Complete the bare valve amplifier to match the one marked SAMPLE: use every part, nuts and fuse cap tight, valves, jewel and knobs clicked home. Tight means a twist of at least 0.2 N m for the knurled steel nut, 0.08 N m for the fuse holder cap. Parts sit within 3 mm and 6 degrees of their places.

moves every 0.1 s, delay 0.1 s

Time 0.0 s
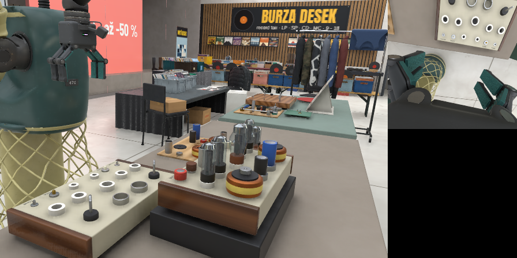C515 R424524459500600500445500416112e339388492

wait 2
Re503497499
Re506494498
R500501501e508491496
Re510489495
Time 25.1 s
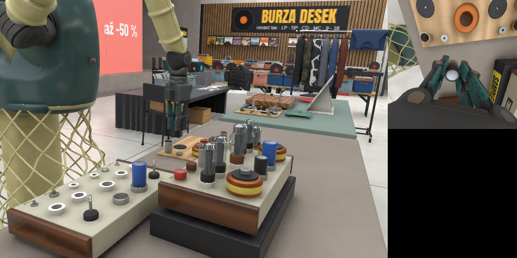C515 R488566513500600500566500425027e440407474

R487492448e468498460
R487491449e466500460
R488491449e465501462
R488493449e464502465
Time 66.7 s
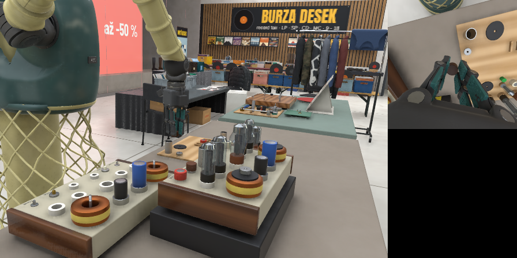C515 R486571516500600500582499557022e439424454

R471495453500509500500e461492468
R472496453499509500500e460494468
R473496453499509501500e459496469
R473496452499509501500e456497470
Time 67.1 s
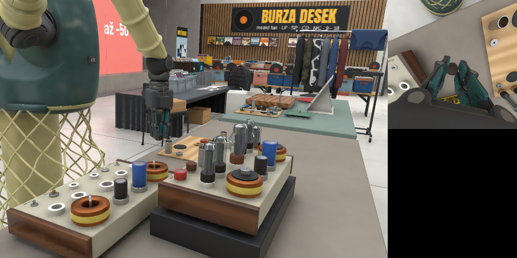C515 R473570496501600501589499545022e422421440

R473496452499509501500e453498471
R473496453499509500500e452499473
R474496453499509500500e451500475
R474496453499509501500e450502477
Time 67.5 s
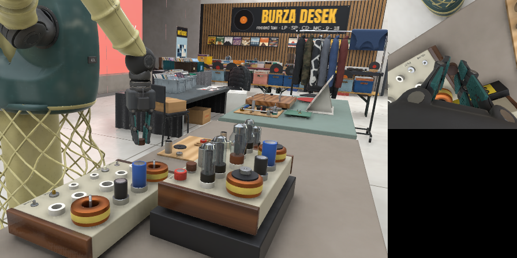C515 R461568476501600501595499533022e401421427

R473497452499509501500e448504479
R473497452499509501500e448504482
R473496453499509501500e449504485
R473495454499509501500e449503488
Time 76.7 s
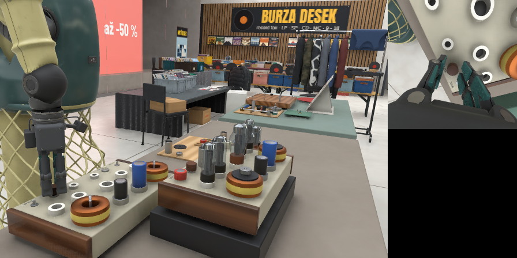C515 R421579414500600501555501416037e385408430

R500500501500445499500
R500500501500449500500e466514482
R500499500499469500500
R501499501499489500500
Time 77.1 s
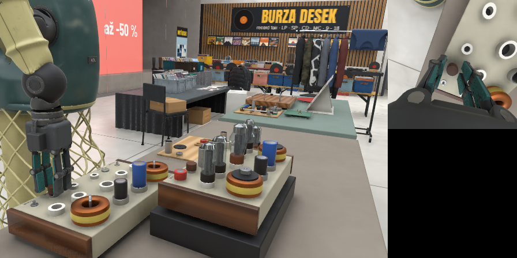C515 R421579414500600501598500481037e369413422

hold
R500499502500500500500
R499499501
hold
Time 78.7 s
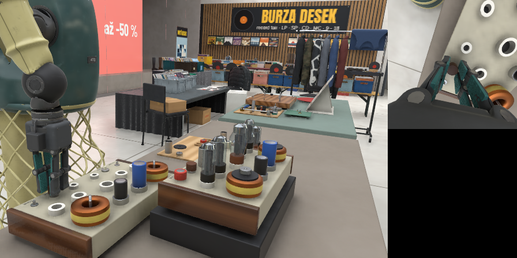C515 R421579414500600501591500460022e373412424

R501500501499556500500
R501500501500556500500
R501500501500555500500
R501500501500555501500
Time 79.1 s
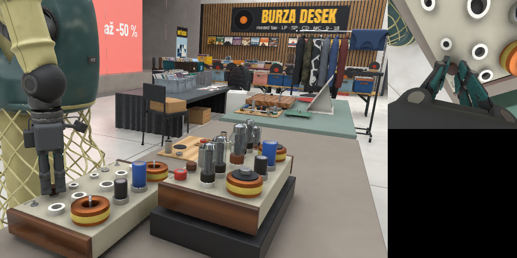C515 R421579414500600500532500405022e388407431

R501500501500556501500
R501500501500556500500
R501500501500555500500
R501500501500556500500
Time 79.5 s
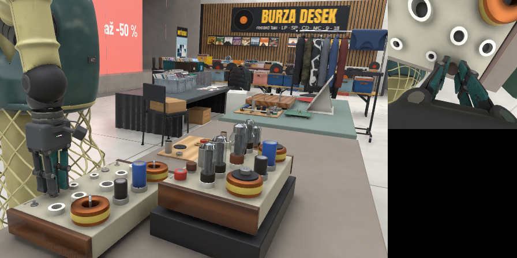C515 R421579414500600500453500412022e398406437

R501500501500555500500
R501500501500555500500
R501500501500555500500
R501500501500555500500
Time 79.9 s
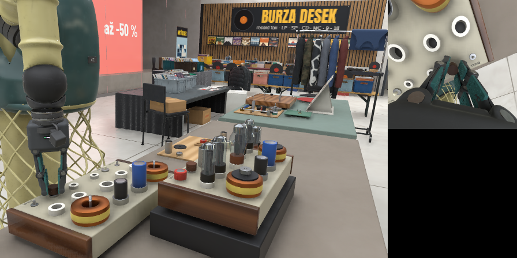C515 R421579414500600500403500475022e406405442

R502500501500555500500
R502500501500555500500
R501499500500555500500e517502512
R501499500500555500500
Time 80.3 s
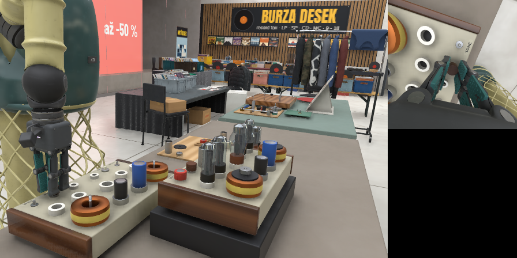C515 R421579414500600500416500554022e414406447

R501499500500555500500
R501499500500556500500
R501499500500555500500
R501499500500551500500
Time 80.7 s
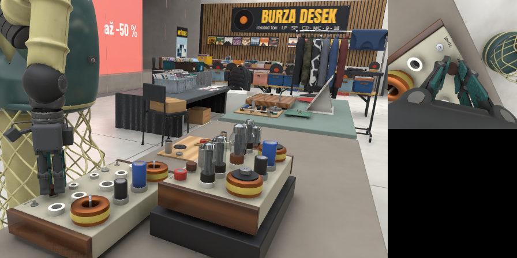C515 R421579414500600500483500598022e423408452

R501499500500532500500
hold
hold
R501499500500500500500
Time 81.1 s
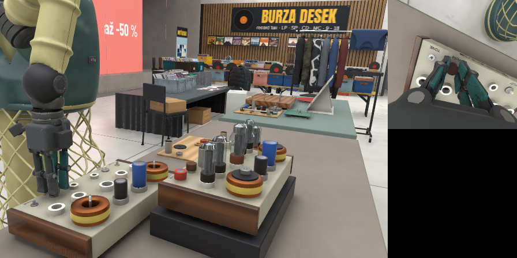C515 R421579414500600500531500595022e430410458

hold
hold
R501499500500499500515
hold
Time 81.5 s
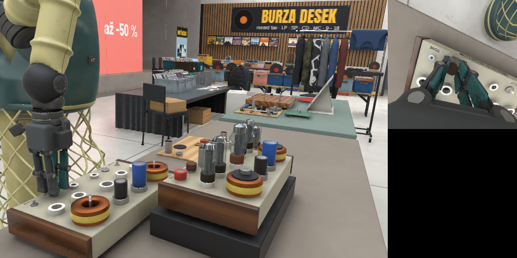C515 R421579414500600500532500595022e431410458

hold
hold
R500499501500496500500
R500500501500477500500
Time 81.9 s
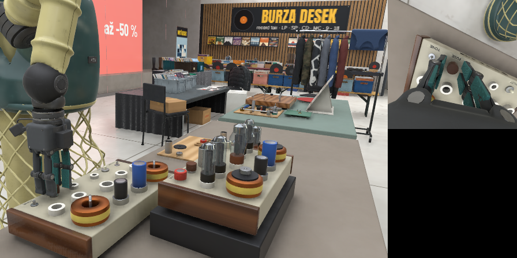C515 R422579413500600500531500595037e431410458

R500500501500456500500
R499499500500447500500
R499499500500445500500
R500500501500445500500
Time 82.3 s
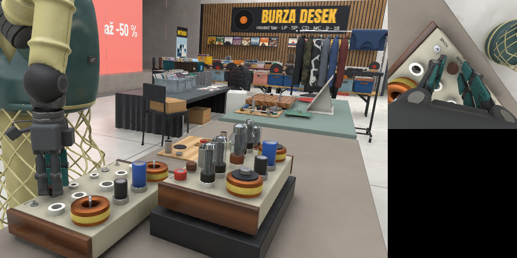C515 R422579413500600500479500598037e423407453

R500500501500446500500
R500499501500446500500
R500499500500446500500
R500499500500446500500
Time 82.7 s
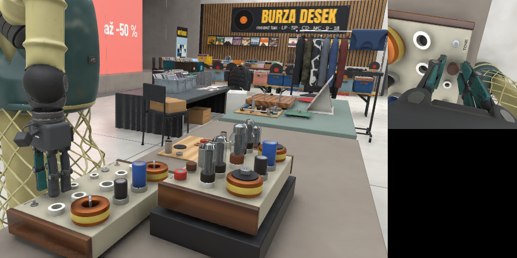C515 R422579414500600500413500550037e413406446

R500500501500446500500
R500500501500445500500
R500500500500446500500
R500499500500445500500
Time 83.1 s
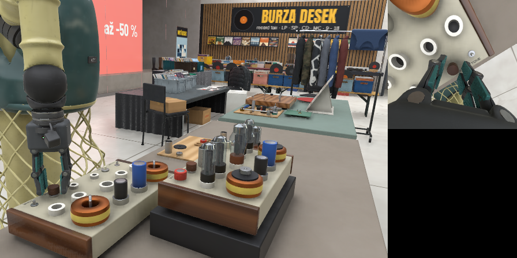C515 R422579414500600500404500471037e405405441

R500499501500446500500
R500500501500445500500
R500500501500446500500
R500499500500446500500
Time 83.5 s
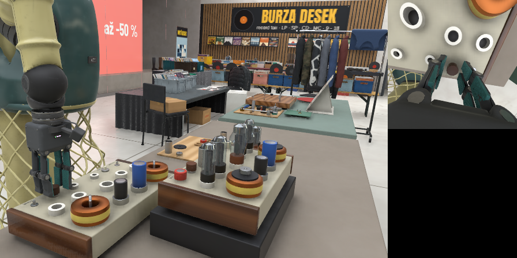C515 R422579414500600500457500410037e398406437

R500499501500446500500e476503486
R500500501500446500500
R500500500500445500500
R500500500500445500500
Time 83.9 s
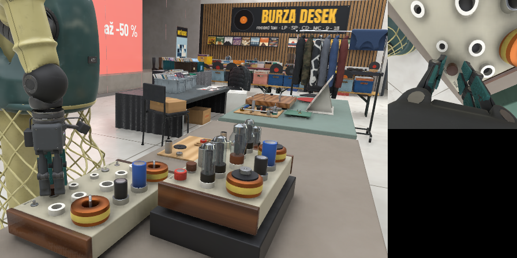C515 R422579414500600500536501407037e388407431

R500499501500445499500
R500499501500445499500e462513480
R499500501500449500500
R500500500499469500500e479510489
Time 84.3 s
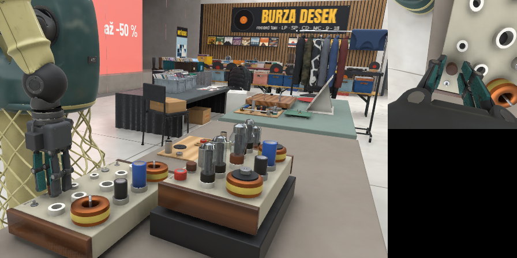C515 R422579414500600500593500464037e372412423

R501500501499489500500
hold
R500499501
hold
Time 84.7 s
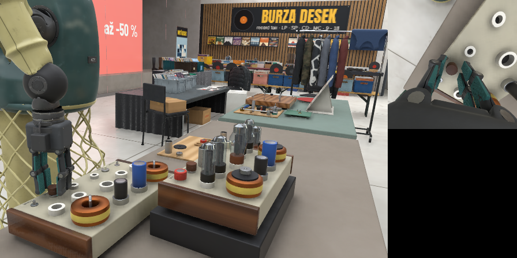C515 R422579414500600500600500492037e367415421

R499499500
R499499501501500500463
hold
hold
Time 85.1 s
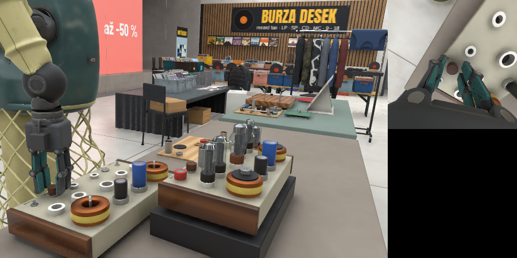C515 R421579414500600500600500492037e366415420

hold
R500500501499504500500
R500500501499523500500
R500500501500544500500
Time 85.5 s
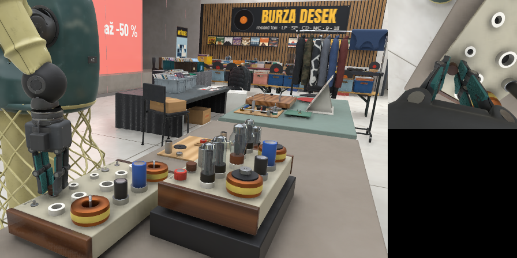C515 R421579414500600500599500489022e367414421

R500500501500554500500
R500500501500555501500
R500500501500554501500
R500500501500555500500
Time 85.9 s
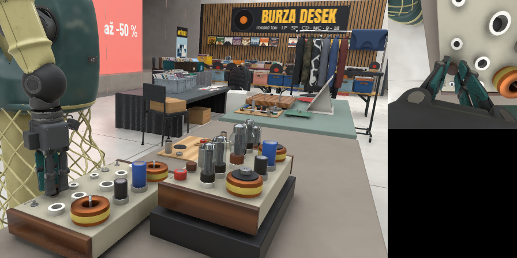C515 R421579414500600500567500426022e381409427

R500500501500555501500
R500500501500554501500
R500500501500555501500
R500500501500556500500
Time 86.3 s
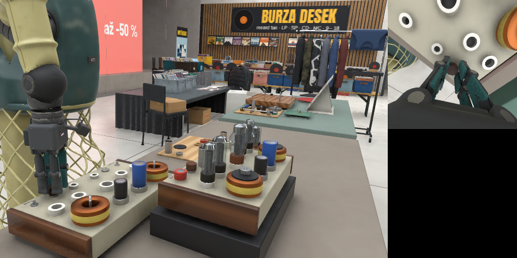C515 R421579414500600500492500400022e393406434

R500500501500555500500
R499500501500554501500
R499500501500554500500
R500500501500555500500
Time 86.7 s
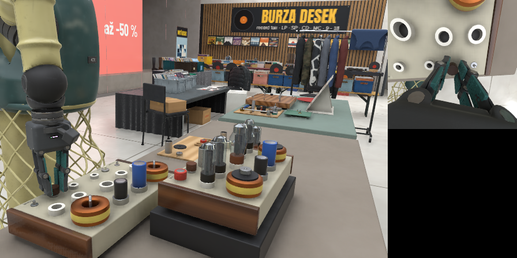C515 R421579414500600500421500439022e402405439

R500499501501555500500
R500499501501555500500
R500499501500554500500
R500499501500554500500
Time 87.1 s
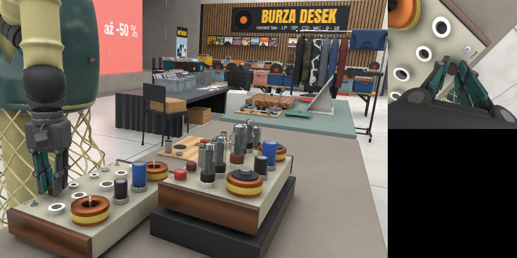C515 R421579414500600500401500517022e409405444

R500499501500554500500
R500499501500554500500
R500499501500554500500
R500499501500554500500e523505517
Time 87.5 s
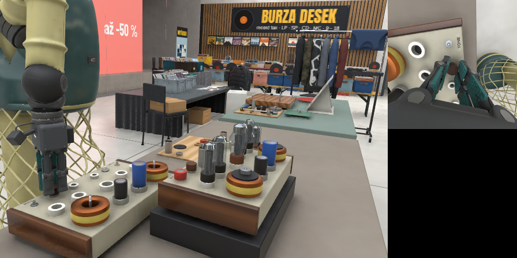C515 R421579414500600500445500584022e417406449

R500499501500555500500
R500499501500551500500
R500499501500532500500
R500499501500511500500
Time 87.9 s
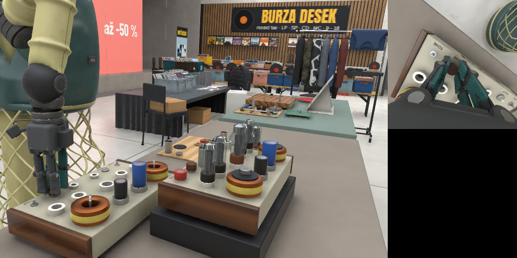C515 R421579414500600500522500598022e428409456

hold
hold
R500499501500499500515
hold
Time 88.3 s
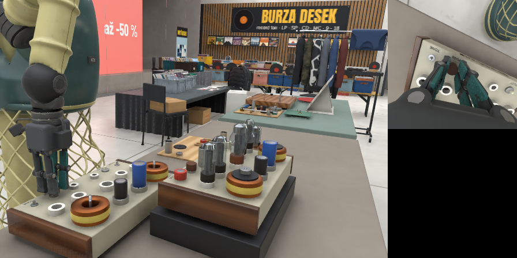C515 R421579414500600500532500595022e430410458

hold
hold
R500499500500488500500
R500500500500466500500
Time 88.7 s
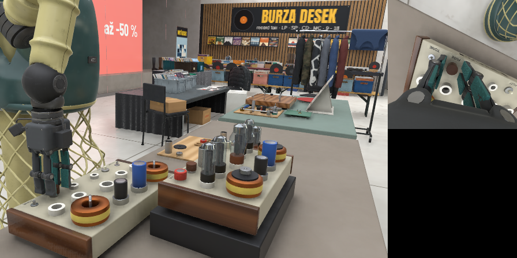C515 R421579414500600500531500595037e430410458

R500500500500451500500
R499500500500446500500
R500499501500445500500
R501500501500445500500
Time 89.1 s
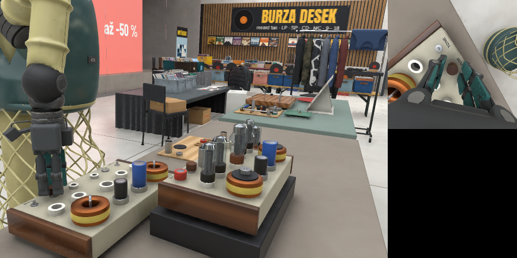C515 R421579414500600500468500595037e420407451

R500499501500445500500
R499499500500445500500
R500499500500445500500
R500500501500446500500
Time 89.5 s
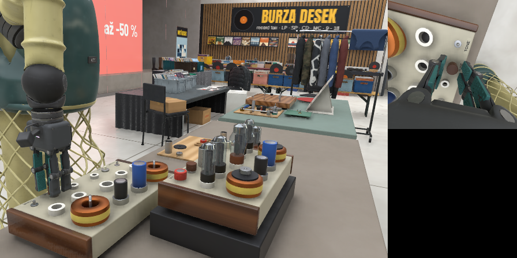C515 R421579414500600500409500541037e411406445

R500500501500446500500
R500500501500445500500
R500499500500445500500
R501499500500445500500
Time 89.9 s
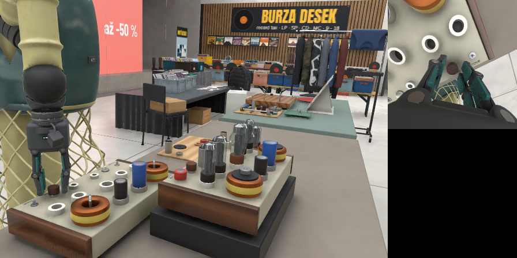C515 R421579414500600500408500461037e404405441

R500499501499446500500
R499500501500446500500
R500499501500445500500e477503486
R500499500500446500500
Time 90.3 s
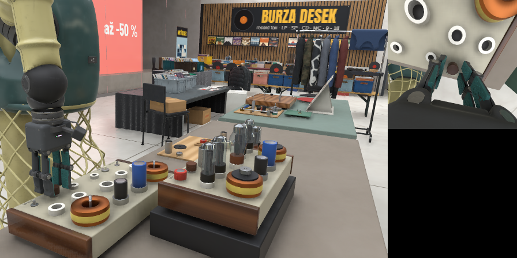C515 R421579414500600500466500406037e397406436

R500500500500446500500
R500500501500446500500
R500500501500445500500
R500499501500446500500
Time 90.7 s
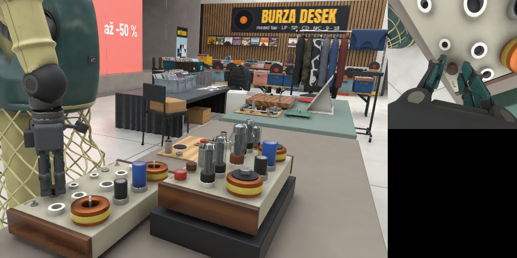C515 R421579414500600500546500411037e386408430

R500499500500446500500
R500500500500445500500
R500500501500457499500e468514484
R500500501500480499500
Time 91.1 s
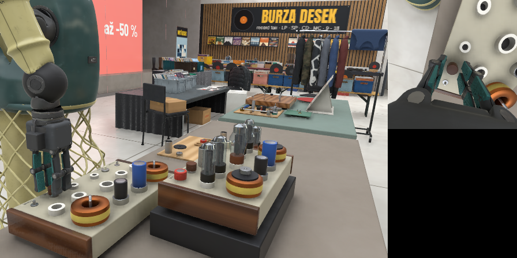C515 R421579414499600500596501474037e371413423

hold
R501499501
hold
hold
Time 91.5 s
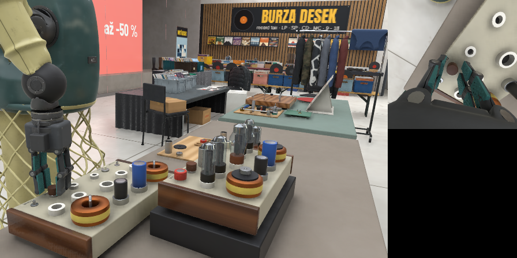C515 R421579414500600500600500491037e366415421

hold
R500501500500500500463
hold
hold
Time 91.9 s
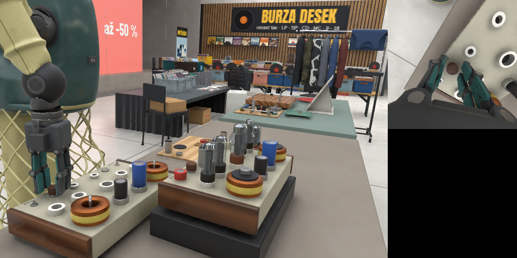C515 R421579414500600500600500491034e366415421

hold
R500499501500504500500
R500499501500521501500
R500499501500540501500
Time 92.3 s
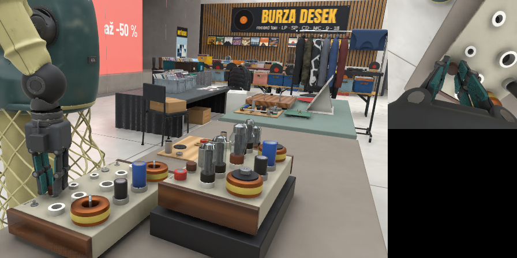C515 R421580414500600500599500489022e367415421

R500499501500550500500
R500499501500551501500e533488517
R500499501500551501500
R500499501500551501500
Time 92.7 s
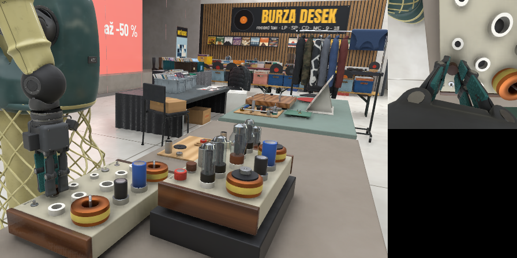C515 R421580414500600500571500429022e380410427

R500499501500551501500
R500499501500551501500
R500499501500551501500
R500499501500551501500
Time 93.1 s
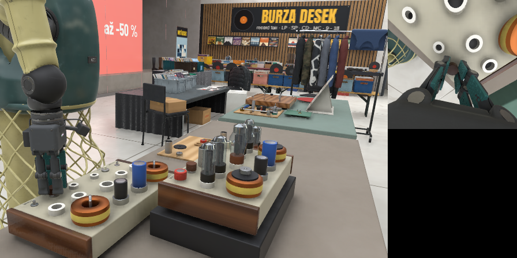C515 R421580414500600500502500400022e392407433

R500499501500551500500
R500499501500550500500
R500499500500551500500
R500499500500551500500
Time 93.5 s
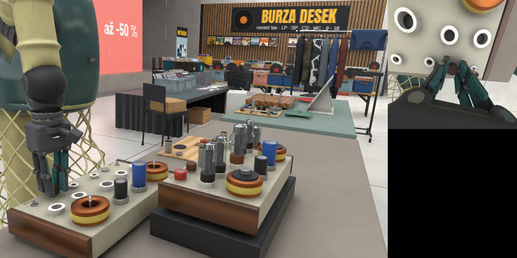C515 R421580414500600500432500427022e401406438

R500499500500551500500
R500499500500551500500
R500499500500551500500
R500499500500551500500
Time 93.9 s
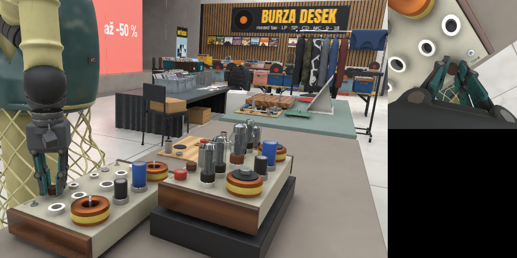C515 R421580414500600500400500495022e407406442

R500499500500550500500
R499499500500550500500
R499499500500551500500e515501511
R499498500500550500500
